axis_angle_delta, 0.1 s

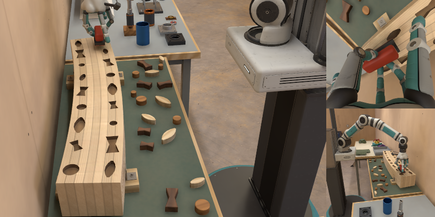R 610 -348 206, 0 -1 -100, 100 3 0, 29, tips 0 -24 146, 100 -33 140, 12 17 146, -13 17 146, -111 -36 130. Base. Camera 580 1144 826, -13 -82 -56, -99 15 0

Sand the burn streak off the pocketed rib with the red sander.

position: -2.5 4.8 0.1; rotation: 0.00 0.01 1.00 4.5; gripper: 1.4; thumb: 0.1 2.6 -1.5; index: 0.0 0.0 0.0; middle: -0.3 -2.3 -1.2; ring: 0.0 -2.0 -0.9; little: 0.0 0.0 0.0
base: 0.0 0.0 0.0
